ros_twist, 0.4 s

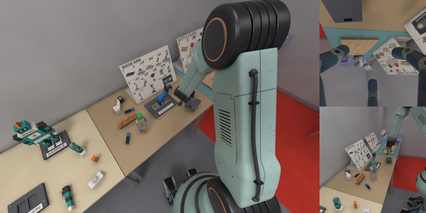R 509 -163 193, 56 -52 -64, 82 28 49, 76, tips 0 -51 147, 37 22 147, -38 22 147. Base. Camera 42 188 780, 55 -18 -82, -30 -95 0

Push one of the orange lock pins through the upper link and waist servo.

twist: {linear: {x: 0.011, y: 0.116, z: 0.204}, angular: {x: 0.31, y: -0.38, z: 0.18}}
gripper: {position: 0.050}
thumb: {thumb_x: 0.000, thumb_y: 0.040, thumb_z: 0.000}
index: {index_x: -0.014, index_y: -0.009, index_z: 0.000}
middle: {middle_x: 0.018, middle_y: -0.009, middle_z: 0.000}
cmd_vel: {linear: {x: 0.000, y: 0.000}, angular: {z: 0.000}}
